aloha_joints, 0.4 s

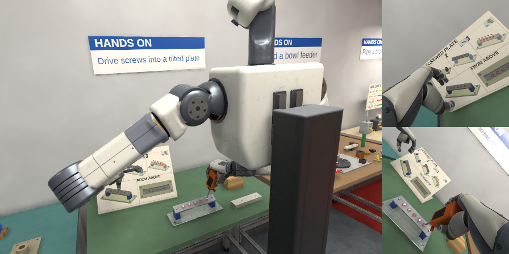R joints 1 23 -75 123 -54 -77 62, 328 7 209, 47 -2 -88, 86 24 46, 36, tips 16 22 124, 22 73 126, 4 73 126, -13 66 122, -28 68 109. L joints 5 62 -31 97 -1 -18 65, 559 397 194, 42 -3 -91, -90 7 -42, 50, tips 15 -14 124, 23 -79 126, 6 -79 125, -10 -40 66, -21 -39 59. Torso joints 931. Base. Camera -455 463 701, 88 -40 -26, -43 -90 -5
[0.079, 1.078, -0.546, 1.692, -0.021, -0.319, 1.131, 0.52, 0.015, -0.014, 0.124, 0.023, -0.079, 0.126, 0.006, -0.079, 0.125, -0.010, -0.040, 0.066, -0.021, -0.039, 0.059, 0.011, 0.397, -1.312, 2.155, -0.942, -1.344, 1.087, 0.37, 0.016, 0.022, 0.124, 0.022, 0.073, 0.126, 0.004, 0.073, 0.126, -0.013, 0.066, 0.122, -0.028, 0.068, 0.109, 0.931, 0.000, 0.000, 0.000]

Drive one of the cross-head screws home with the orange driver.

[0.083, 1.076, -0.550, 1.689, -0.019, -0.318, 1.130, 0.52, 0.015, -0.014, 0.124, 0.023, -0.079, 0.126, 0.006, -0.079, 0.125, -0.010, -0.040, 0.065, -0.021, -0.039, 0.059, 0.014, 0.399, -1.306, 2.136, -0.937, -1.328, 1.101, 0.22, 0.019, 0.065, 0.106, 0.020, 0.045, 0.117, 0.005, 0.057, 0.120, -0.012, 0.065, 0.122, -0.028, 0.068, 0.109, 0.931, 0.000, 0.000, 0.000]
